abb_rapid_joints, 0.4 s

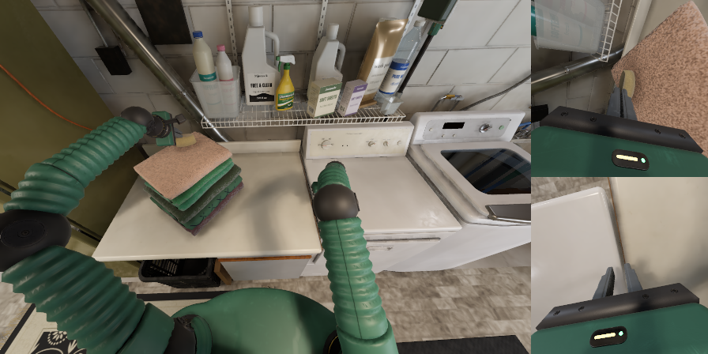R joints -18 55 -34 80 -141 -46 -34, 628 -242 87, 17 0 -99, -12 99 -2, 24. L joints 64 44 74 78 -60 43 -63, 693 384 407, 72 14 -68, -67 -13 -73, 3. Torso joints 740. Base. Head 4 49. Camera 113 -20 837, 65 6 -76, 7 -100 -2
T_ROB_R: MoveAbsJ [-18.0,55.5,-33.9,80.0,-141.0,-45.6,-34.4], vmax, fine, tool0;
T_ROB_R: g_MoveTo 23.6;
T_ROB_L: MoveAbsJ [63.5,43.9,73.7,78.3,-60.1,43.2,-63.4], vmax, fine, tool0;
T_ROB_L: g_MoveTo 2.5;
Set_torso [740.0];
Set_base [0.0,0.0,0.0];
Set_head [4.0,49.1];

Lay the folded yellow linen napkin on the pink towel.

T_ROB_L: MoveAbsJ [74.0,34.6,71.2,98.9,-67.0,23.6,-48.8], vmax, fine, tool0;
T_ROB_L: g_MoveTo 0.0;
Set_base [0.1,0.0,0.0];
